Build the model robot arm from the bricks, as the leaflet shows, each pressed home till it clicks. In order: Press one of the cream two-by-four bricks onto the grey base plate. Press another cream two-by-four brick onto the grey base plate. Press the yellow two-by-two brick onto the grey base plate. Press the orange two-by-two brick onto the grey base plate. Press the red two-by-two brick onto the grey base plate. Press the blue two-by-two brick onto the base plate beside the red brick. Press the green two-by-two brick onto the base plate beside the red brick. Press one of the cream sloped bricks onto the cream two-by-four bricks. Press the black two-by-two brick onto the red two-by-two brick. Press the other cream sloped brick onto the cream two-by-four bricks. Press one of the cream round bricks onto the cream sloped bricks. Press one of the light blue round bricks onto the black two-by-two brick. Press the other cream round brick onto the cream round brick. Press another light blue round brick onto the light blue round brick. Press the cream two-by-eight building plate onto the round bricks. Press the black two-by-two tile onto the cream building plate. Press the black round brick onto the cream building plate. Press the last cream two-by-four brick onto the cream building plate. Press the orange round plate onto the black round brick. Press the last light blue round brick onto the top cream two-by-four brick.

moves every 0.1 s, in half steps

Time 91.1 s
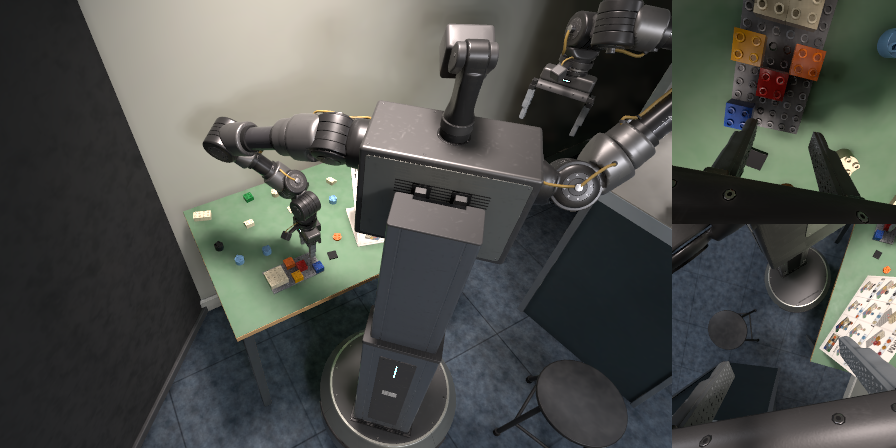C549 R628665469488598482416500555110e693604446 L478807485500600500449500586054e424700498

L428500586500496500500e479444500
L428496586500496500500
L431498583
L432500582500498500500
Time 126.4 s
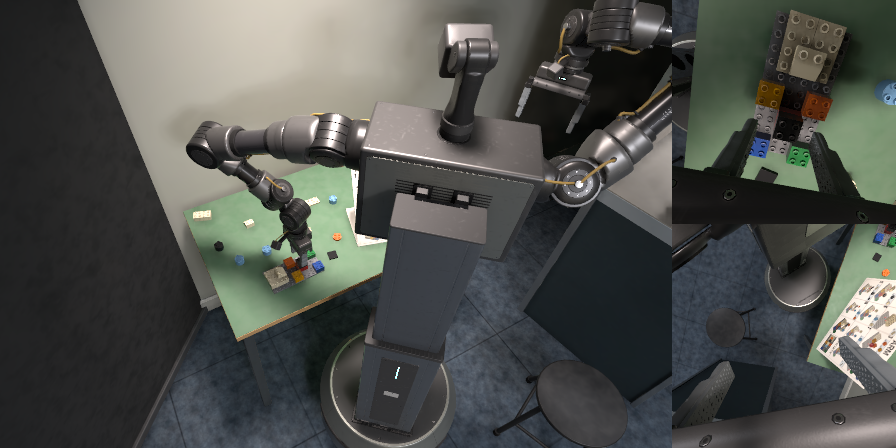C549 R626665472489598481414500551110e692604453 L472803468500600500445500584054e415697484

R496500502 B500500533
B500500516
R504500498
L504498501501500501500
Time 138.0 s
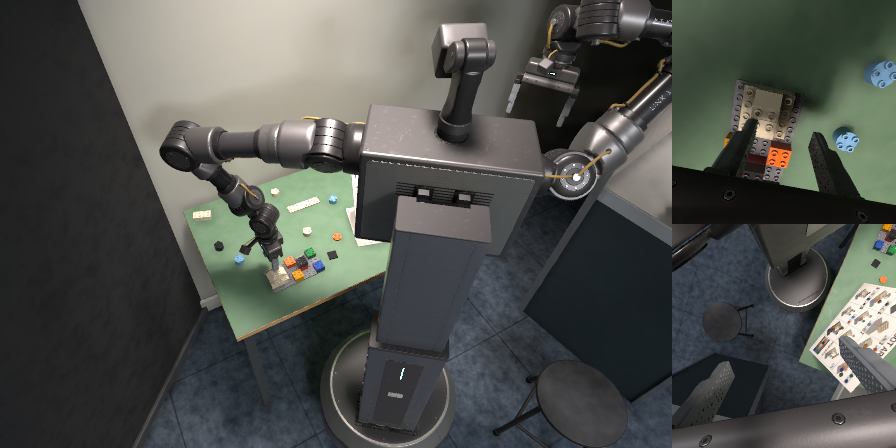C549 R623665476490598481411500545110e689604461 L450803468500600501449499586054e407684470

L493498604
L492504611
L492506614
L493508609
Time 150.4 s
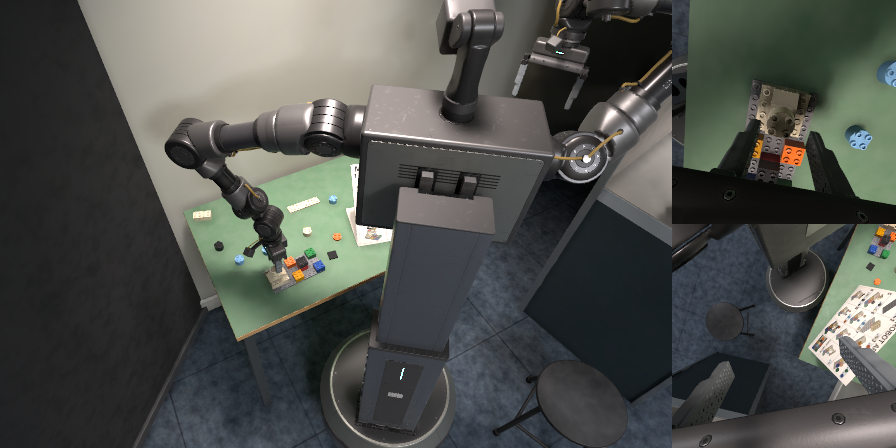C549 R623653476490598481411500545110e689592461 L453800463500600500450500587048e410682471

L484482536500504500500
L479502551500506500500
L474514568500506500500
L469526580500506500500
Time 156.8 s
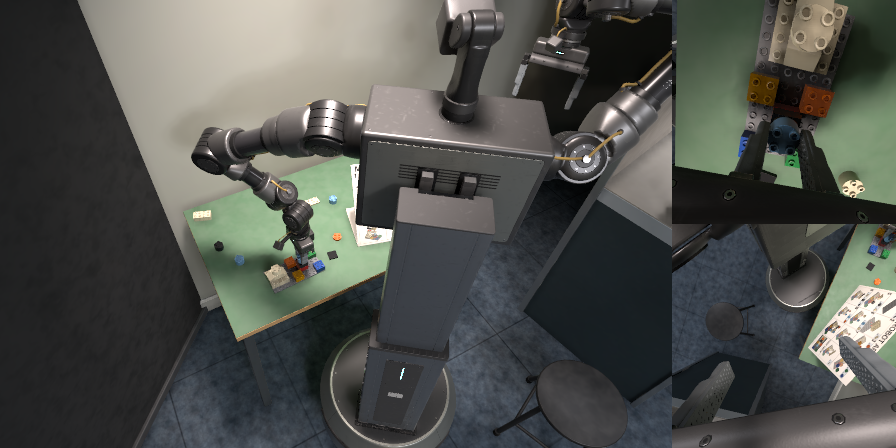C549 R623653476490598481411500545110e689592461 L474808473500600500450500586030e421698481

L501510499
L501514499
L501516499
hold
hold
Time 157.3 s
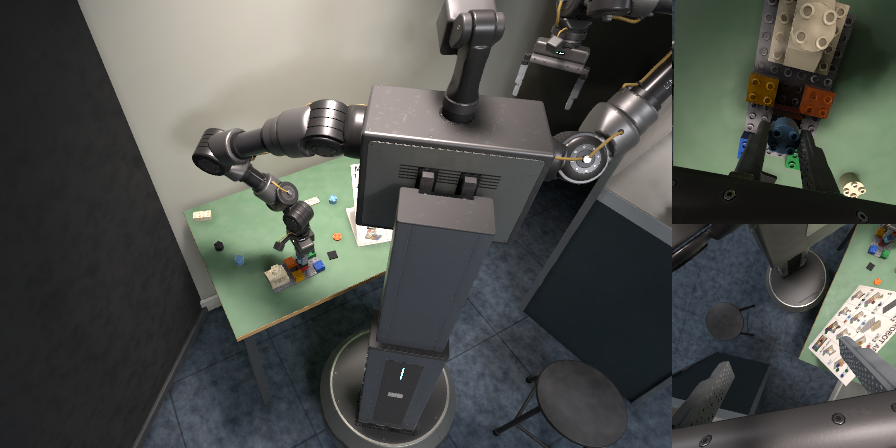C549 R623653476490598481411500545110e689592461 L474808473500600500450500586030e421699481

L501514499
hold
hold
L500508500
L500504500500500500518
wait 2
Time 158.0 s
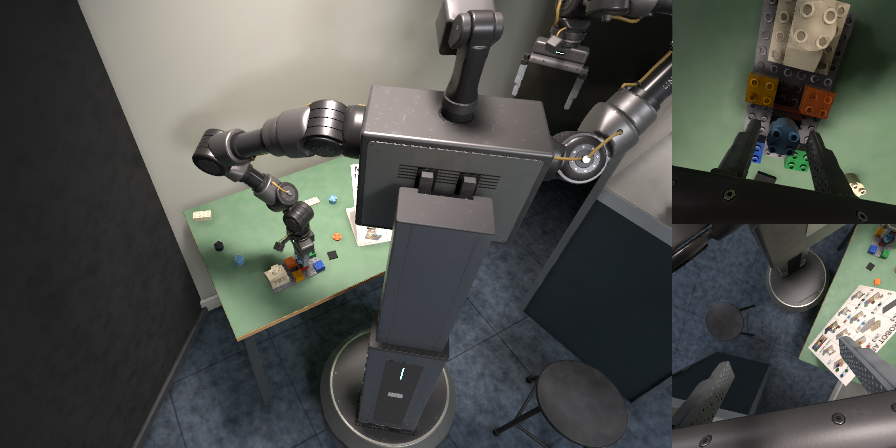C549 R622653476490598481411500545110e689592461 L474809473500600500450500586048e421699481

hold
hold
L500498500
hold
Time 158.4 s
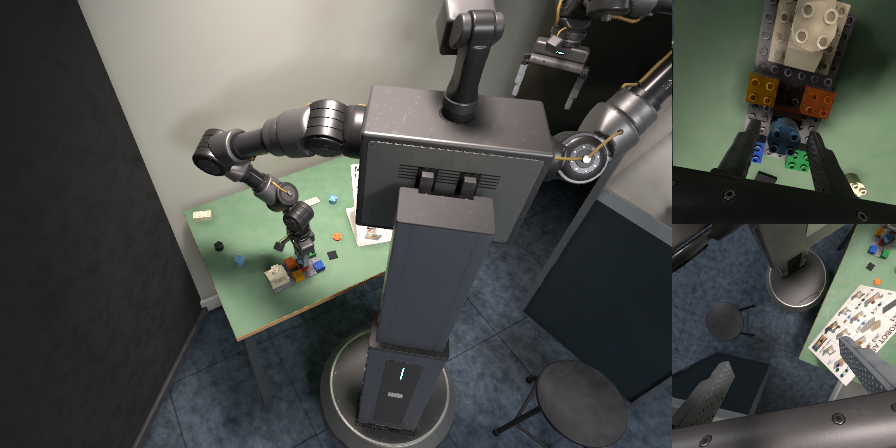C549 R623653476490598481411500545110e689592461 L474809473500600500450500586048e421699481

hold
hold
L500490500
L501476501
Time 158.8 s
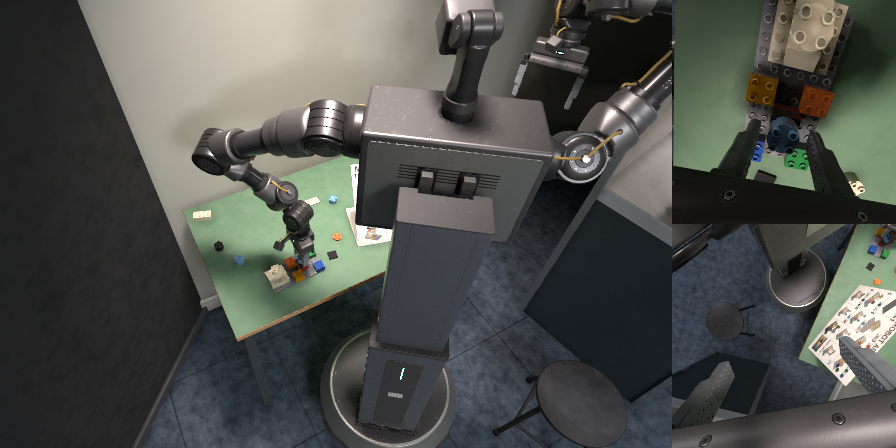C549 R622653476490598481411500545110e689592461 L474807473500600500450500586048e421699481

L503458505500502500500
L502446510500504500506
L501456520500508500500
L502478531500512500500e504484525
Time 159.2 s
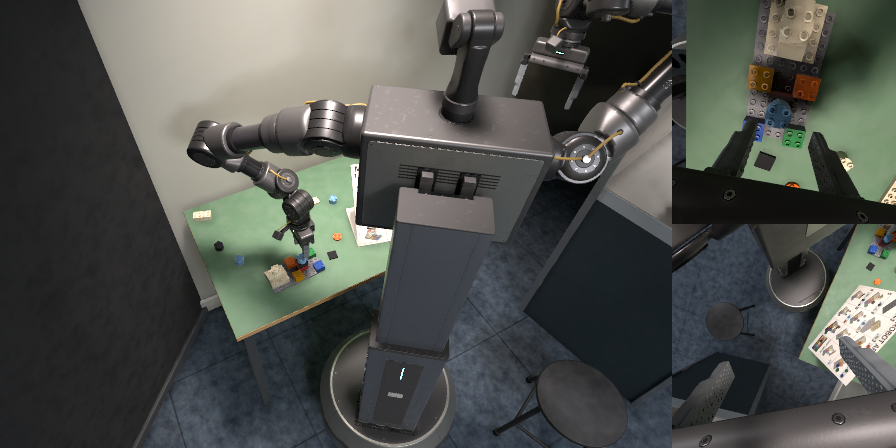C549 R623653476490598481411500545110e689592461 L475798476500600500453500589054e418693483

L503498548500516500500
L505510563499520501500
L505518579499524501500
L505524590500528500500
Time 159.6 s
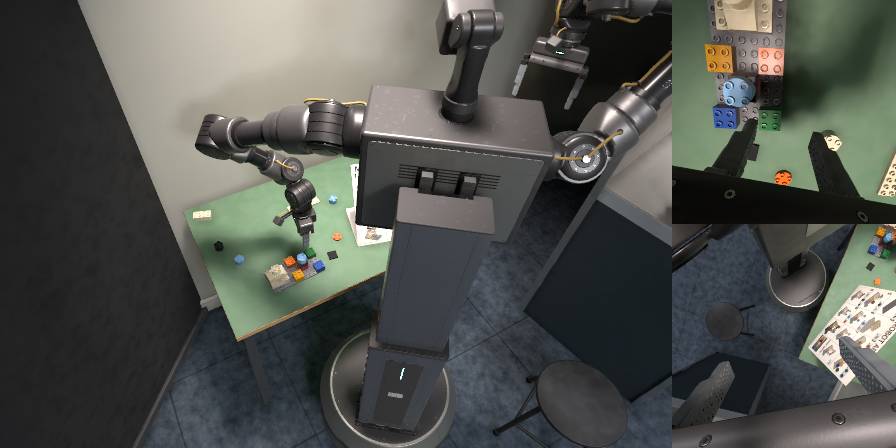C549 R623653476490598481411500545110e689592461 L475801491500600500468500595054e422693490

L504528595500530500500
L508530593500530500500
L507530576500524500500
L506530556500520500500
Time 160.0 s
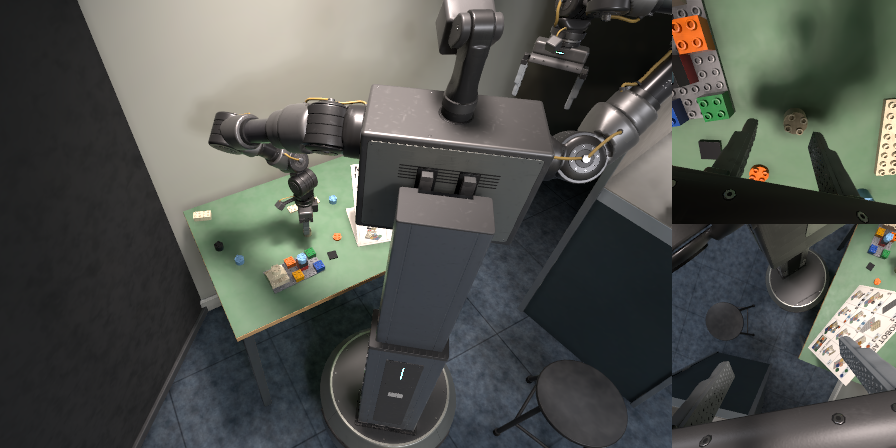C549 R623653476490598481411500545110e689592461 L476807509500600500487500599054e429696498

L502526531
L501518511501504501500e513508509
L499510501e507502507
L500502500
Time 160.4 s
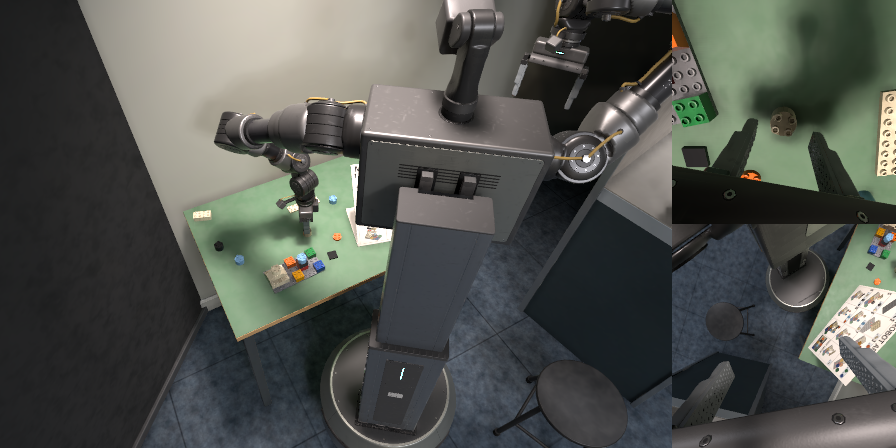C549 R622653476490598481411500545110e689592461 L477811511500600500491500600054e432698500

hold
hold
L500510500
L499520499
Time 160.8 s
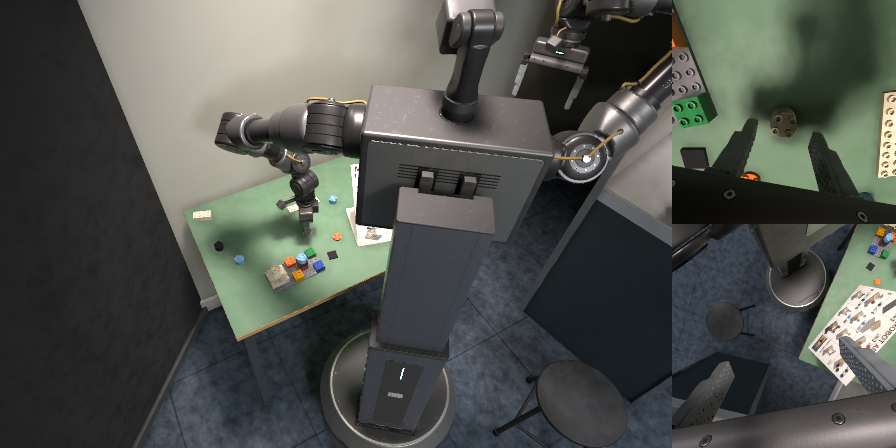C549 R623653476490598481411500545110e689592461 L477812511500600500491500600054e432698500

L500534497
L501540499500502500500
L503534500
L500522500
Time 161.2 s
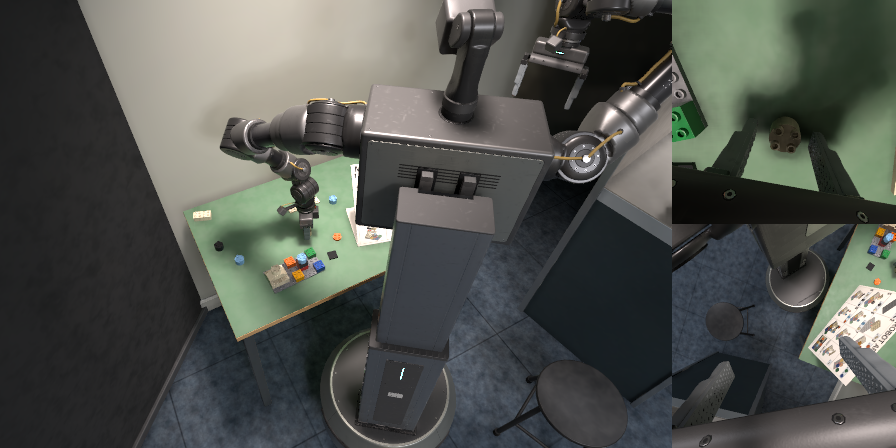C549 R622653476490598481411500545110e689592461 L477819511500600500492500600054e435703500

L500510500
hold
L500500500
L500500500500500500460
L500500500500500500460
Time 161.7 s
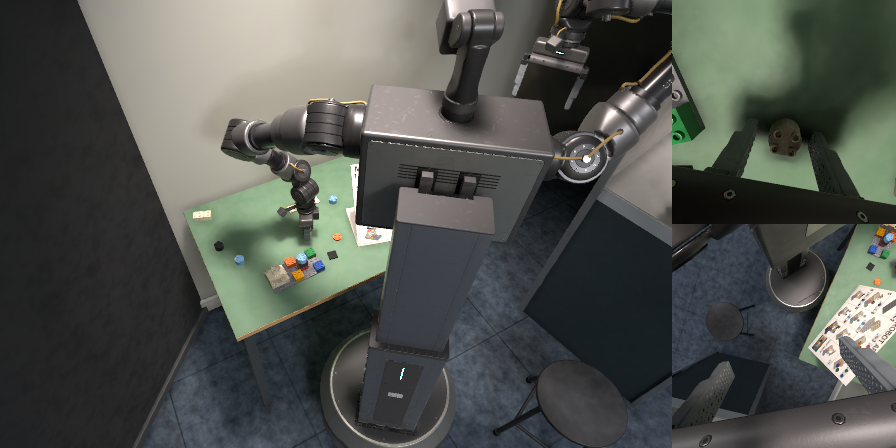C549 R622653476490598481411500545110e689592461 L477820511500600500492500600054e436703500

L500500500500500500460
L500500500500500500460
L500500500500500500469
hold
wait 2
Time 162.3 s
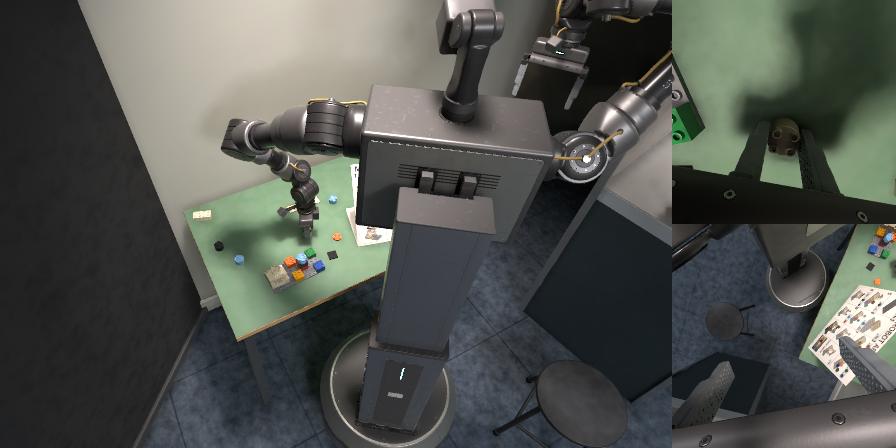C549 R623653476490598481411500545110e689592461 L477820511500600500492500600030e436703500

L499488501
L499472499
L492450491500496500500
L486436477499492499500
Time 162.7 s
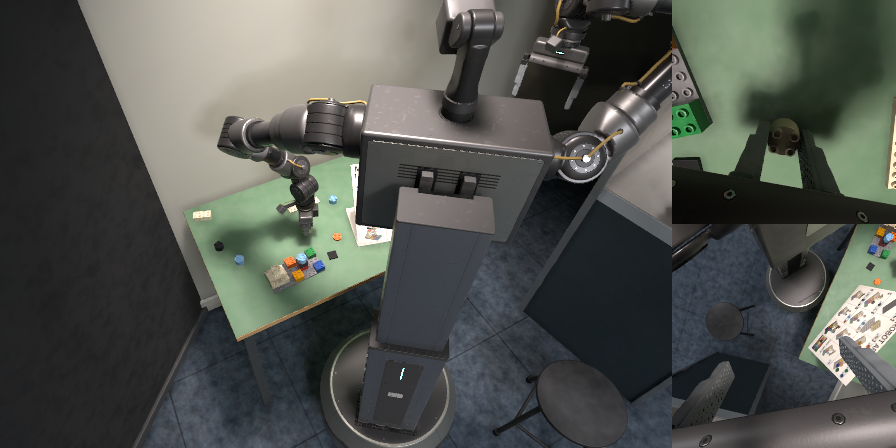C549 R623653476490598480411500545110e689592461 L476814511500600500491500600030e432700499

L476442449499486499500
L466454424500480500500
L459460407500476500500e445460448
L456462405500476500500e447456445
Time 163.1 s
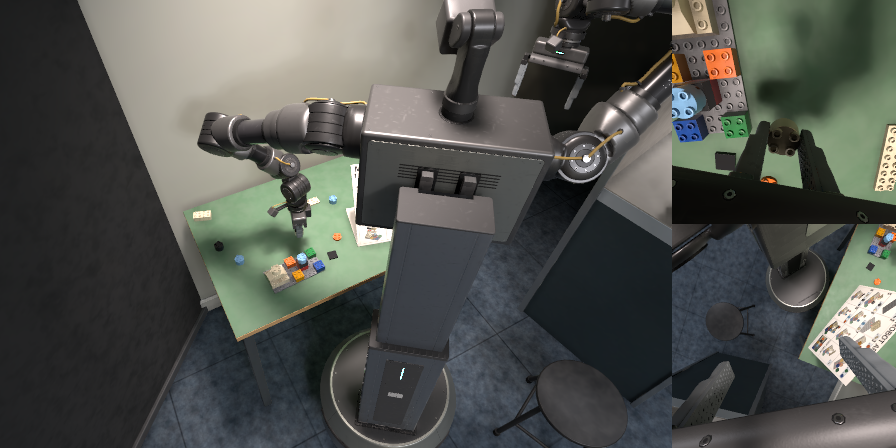C549 R622653476490598480411500545110e689592461 L470803497500600500478500597030e422692491

L453468402500476500500e451458440
L452476401500476500500
L453482399499476499500
L456488405500476497500
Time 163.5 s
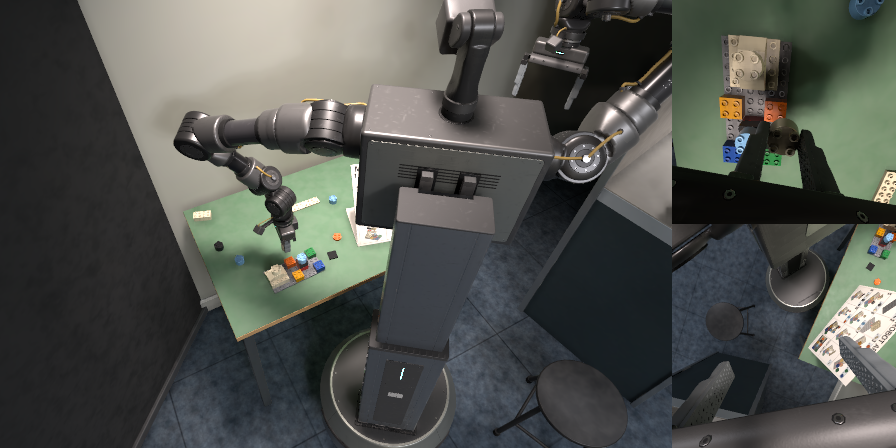C549 R623653476490598480411500545110e689592461 L460798476500600500461500592030e412683478

L461500417501480499500
L469514435500484500500
L482522460
L495522485
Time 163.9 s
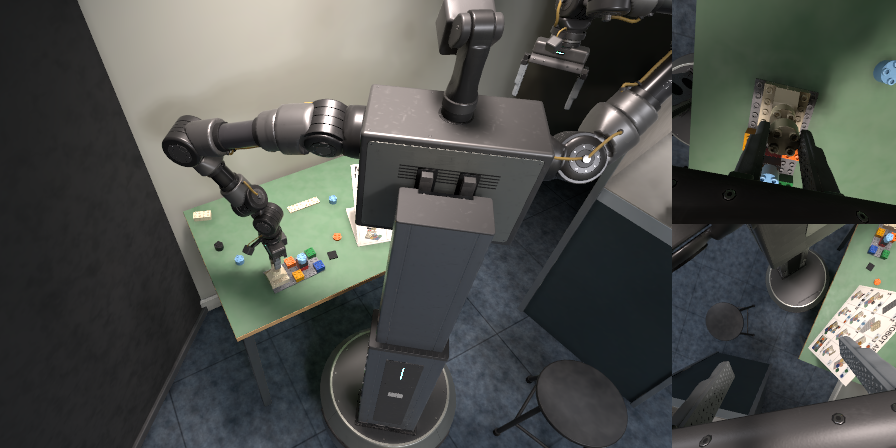C549 R622653476490598481411500545110e689592461 L454800461500600500450500587030e409681471

L498512496500500500500
L500504500
hold
hold
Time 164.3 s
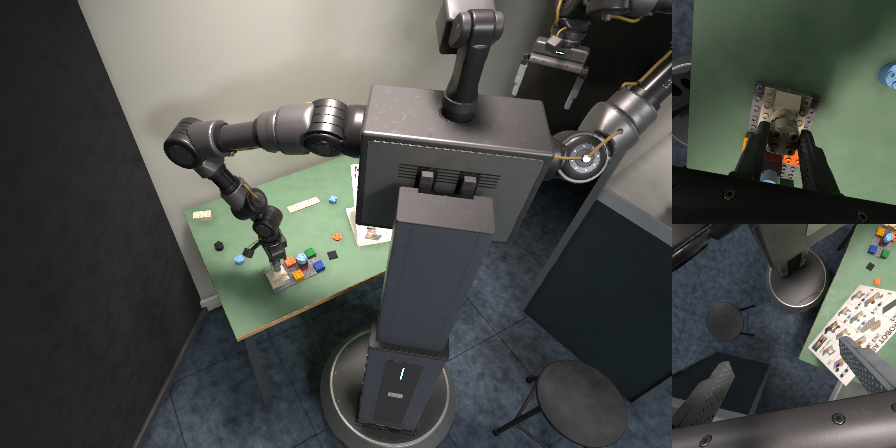C549 R623653476490598481411500545110e689592461 L454801461500600500450500587030e410683471

L501506499
L501510499
L500508500
L500504500
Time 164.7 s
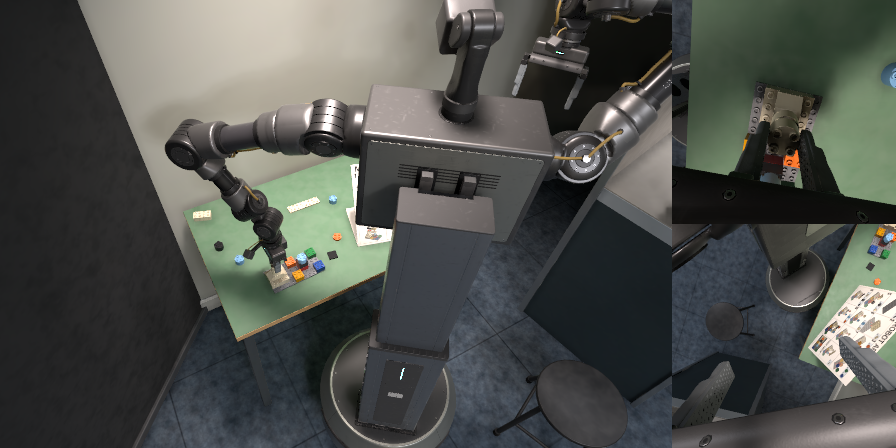C549 R622653476490598481411500545110e689592461 L454803461500600500450500587030e410684471

L503504500
hold
L501502499
L499502499
L499502501
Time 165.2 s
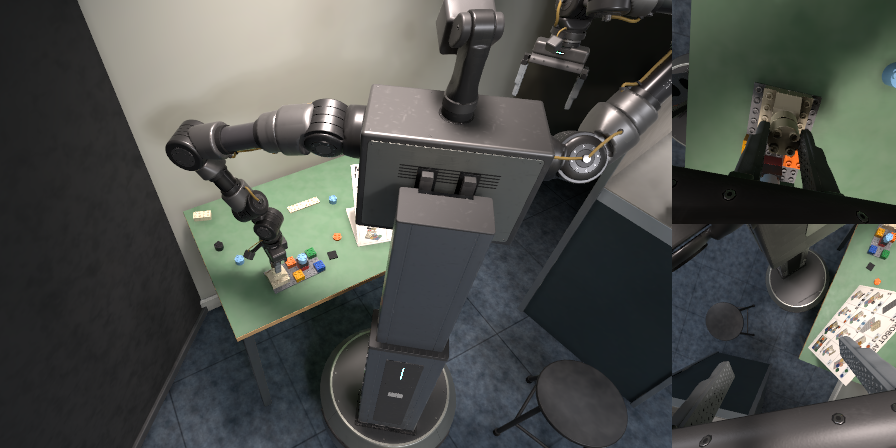C549 R623653476490598481411500545110e689592461 L454803461500600500450500587030e410684471

L497502506
L496502504
L496504499
L499504499
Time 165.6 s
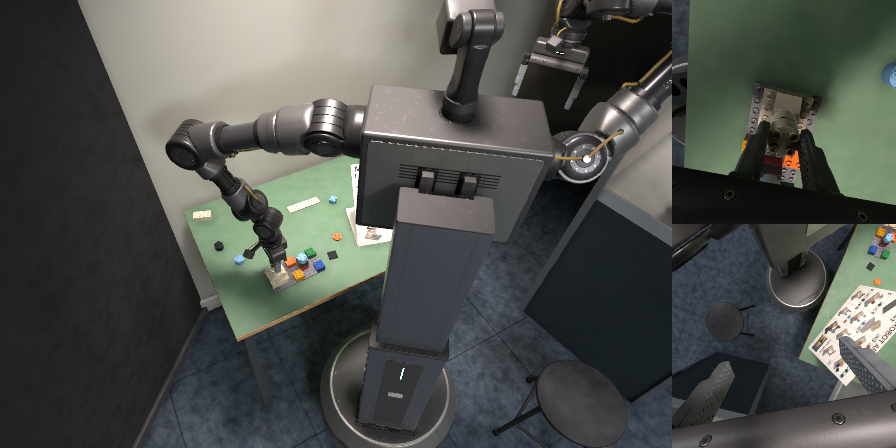C549 R623653476490598481411500545110e689592461 L454803461500600500450500587030e410684471

L501506499
L501510499
L500516500
L500516500
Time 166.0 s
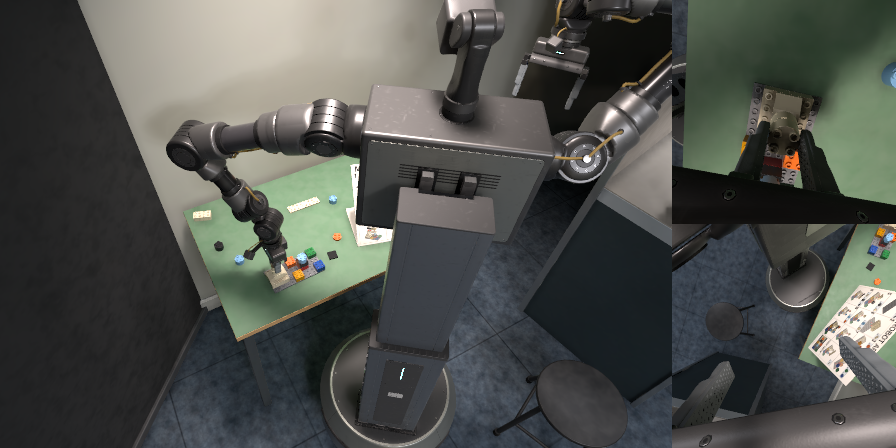C549 R623653476490598481411500545110e689592461 L454804461500600500450500587030e411685471

L500514500
hold
hold
hold
L500508500
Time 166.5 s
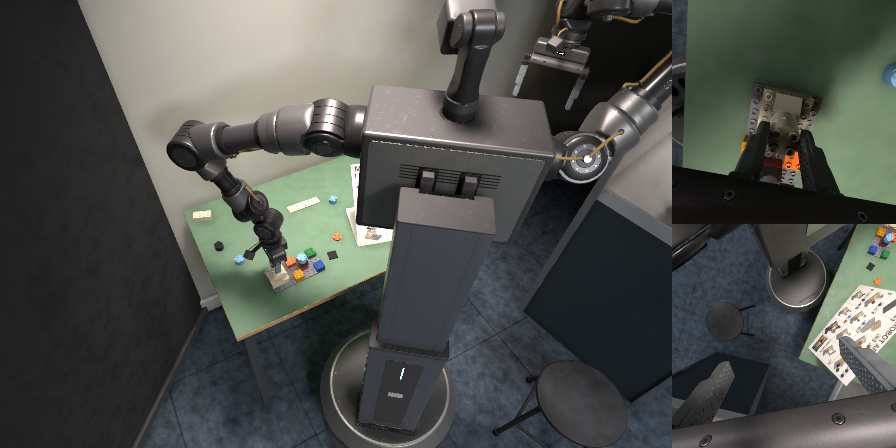C549 R623653476490598481411500545110e689592461 L454804461500600500450500587030e411685471

L500502500500500500518
hold
hold
L503500500
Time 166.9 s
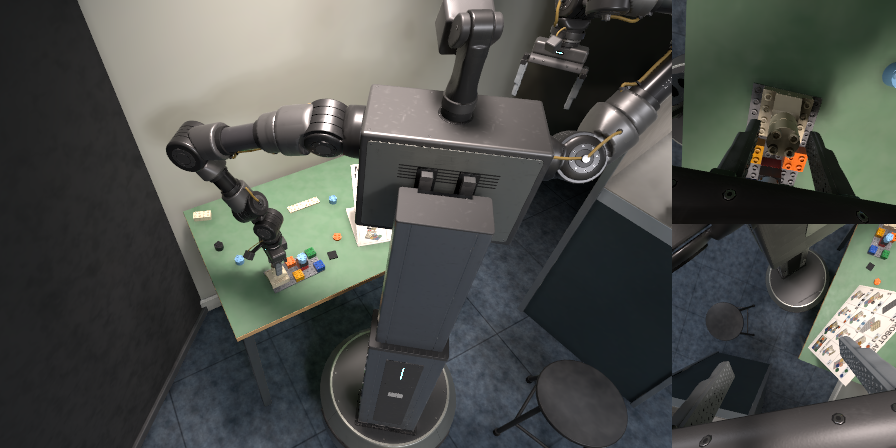C549 R622653476490598481411500545110e689592461 L454804461500600500450500587048e411685471

hold
hold
hold
hold
L499488501
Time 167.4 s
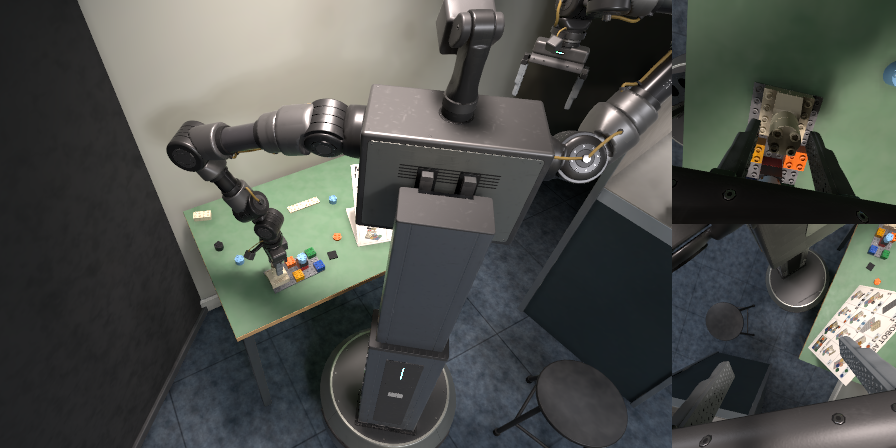C549 R622653476490598481411500545110e689592461 L454804461500600500450500587048e411685471

L499472501500500500506
L505456510
L513452522
L525466550500502500500
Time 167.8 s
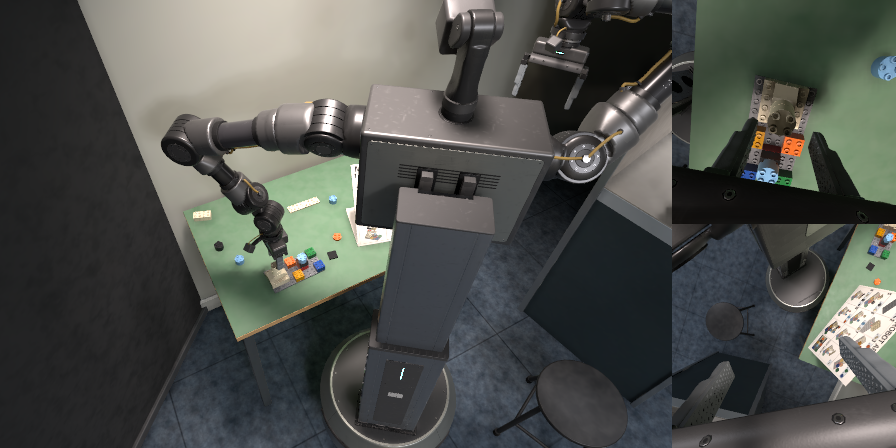C549 R622653476490598481411500545110e689592461 L455796464500600500450500587054e409679471

L540488573
L549504589e529532558
L552512598500502500500e539540567
L551516599e545540570
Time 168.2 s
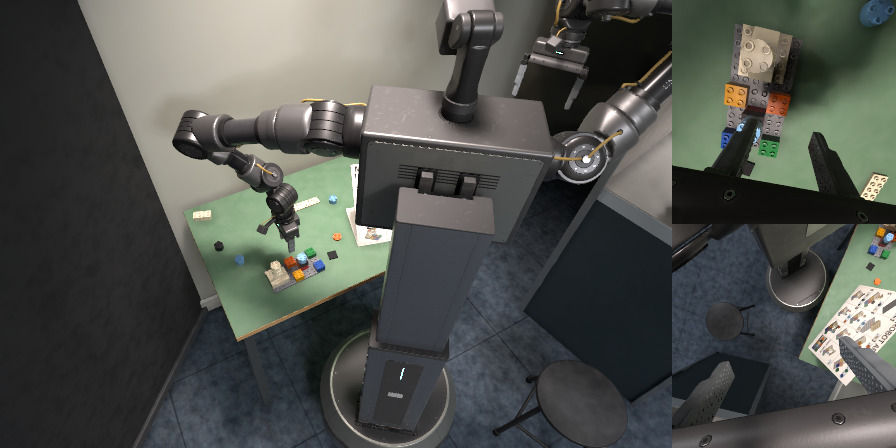C549 R622653476490598481411500545110e689592461 L464796481500600501451500587054e414684481

L549516598499502501500
L551516599500502500500
L549514598500502500500
L549512595500504500500
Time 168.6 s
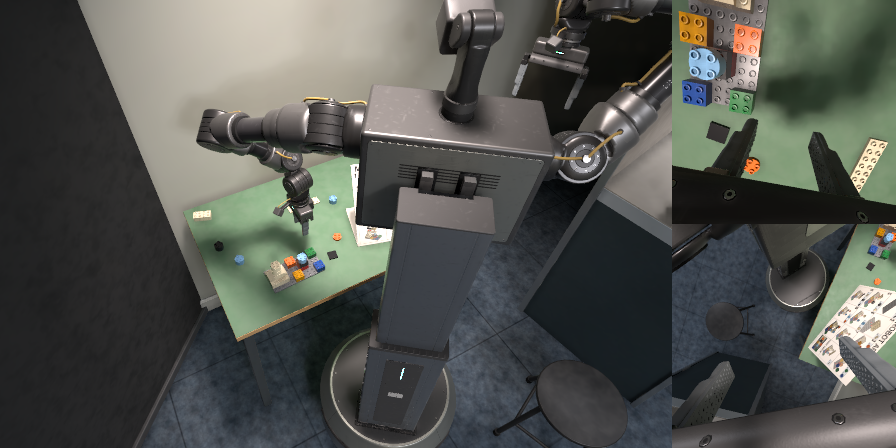C549 R623653476490598481411500545110e689592461 L473799500500600500452500588054e424691494

L554512596
L553514593
L552516595499502501500e569518561
L549516598e573514560
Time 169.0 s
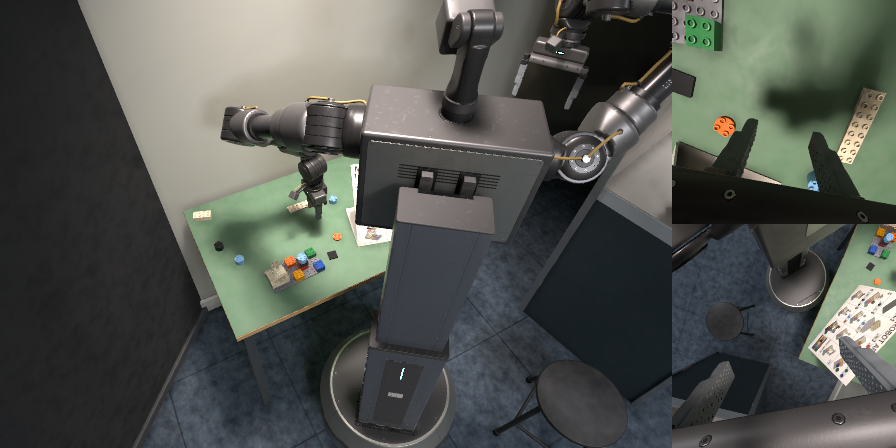C549 R622653476490598481411500545110e689592461 L486802523500600500454501589054e437696507

L548516596501504501500e572514554
L551514596
L549514592
L541516580500502500500
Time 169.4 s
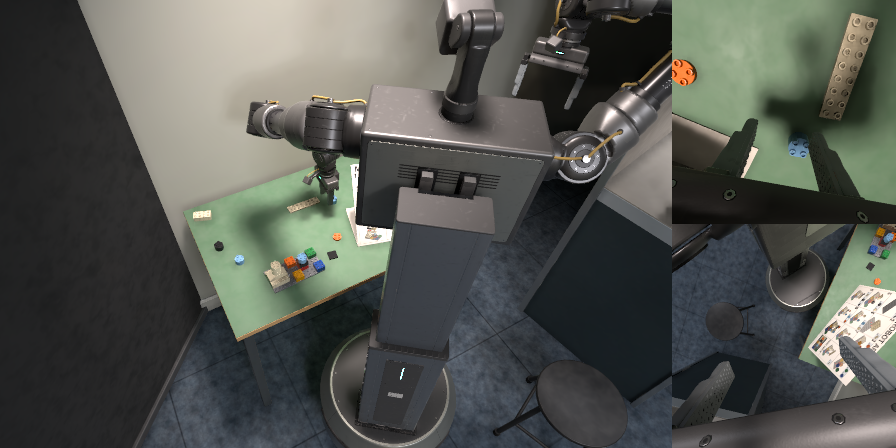C549 R623653476490598481411500545110e689592461 L495805541500600500456500590054e453699518

L532522566
L518524540
L508520515
L503512503
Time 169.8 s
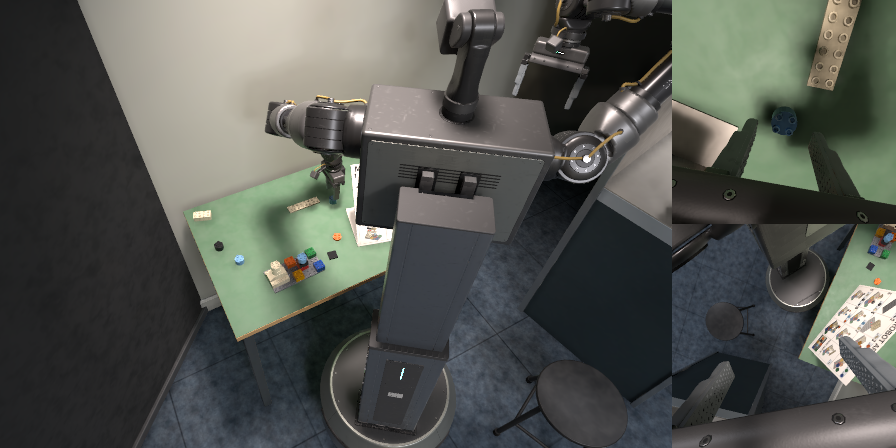C549 R623653476490598481411500545110e689592461 L501810553500600499457501590054e463702522

hold
hold
hold
L500510500
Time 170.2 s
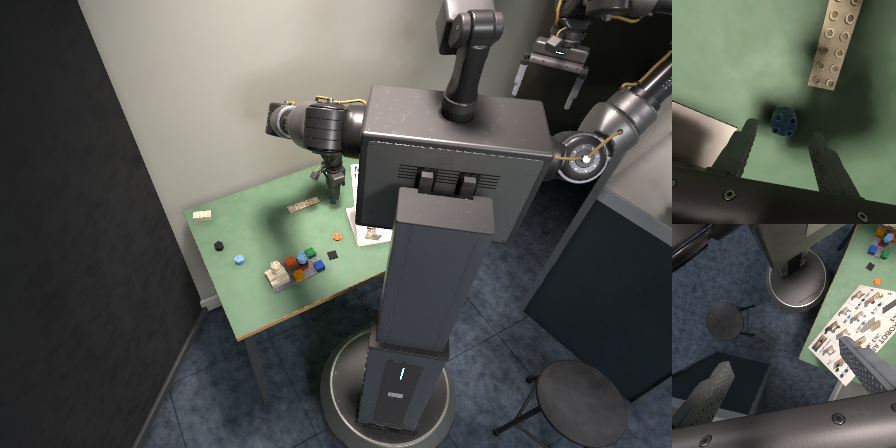C549 R622653476490598481411500545110e689592461 L500811553500600500457500590054e464703522

L500520500
L499532499500502500500
L499538499
L499534499
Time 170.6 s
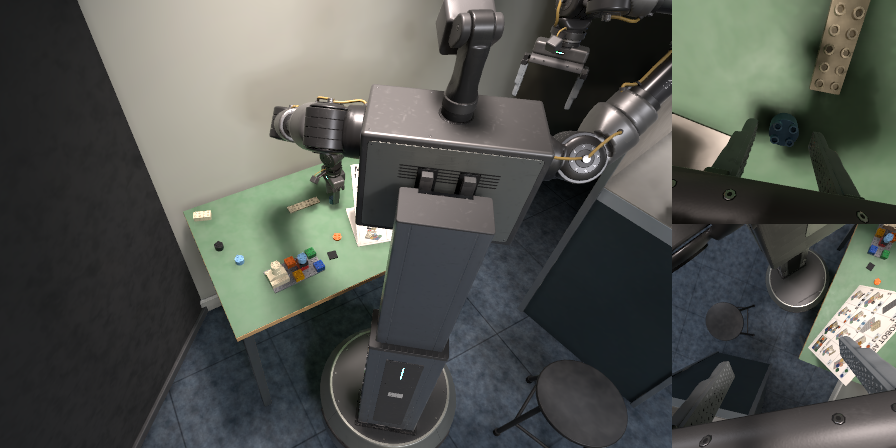C549 R623653476490598481411500545110e689592461 L500817553500600500457500590054e467706521

L500520500
L500508500
hold
hold
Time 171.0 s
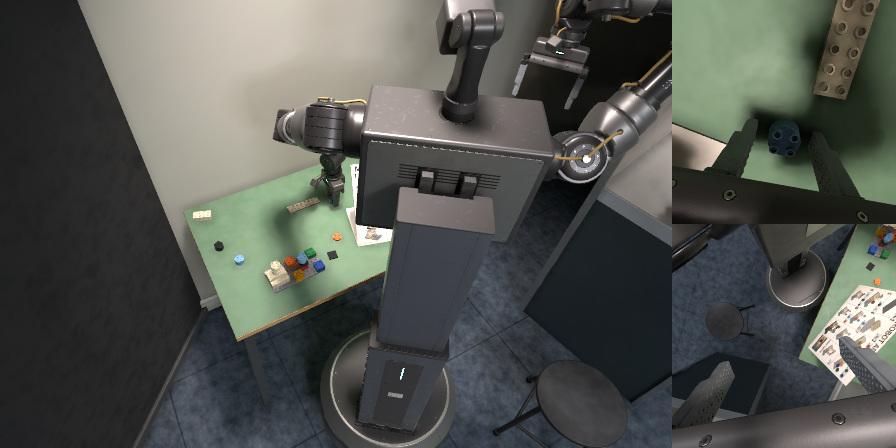C549 R623653476490598481411500545110e689592461 L500820553500600500457500590054e469708520

L500500500500500500460
L500500500500500500460
L500500500500500500460
L500500500500500500460
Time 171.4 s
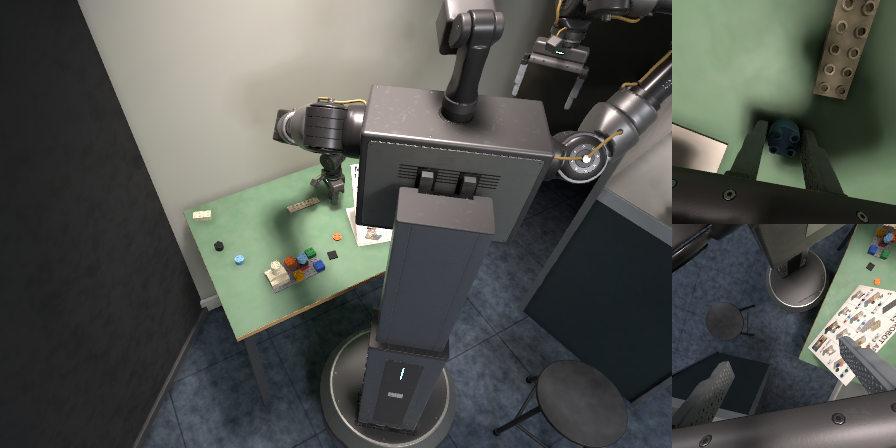C549 R623653476490598481411500545110e689592461 L500820553500600500457500590031e469708520

L500500500500500500465
hold
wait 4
L500488497
L498474496
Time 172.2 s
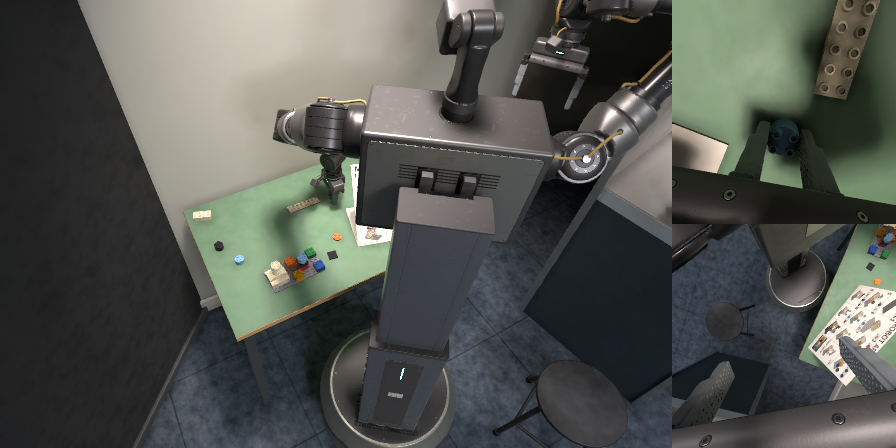C549 R623653476490598481411500545110e689592461 L500819552500600500458500591030e468708520

L493456493e465470506
L484446485500498500500e449462503
L465450464
L448464441500498500500
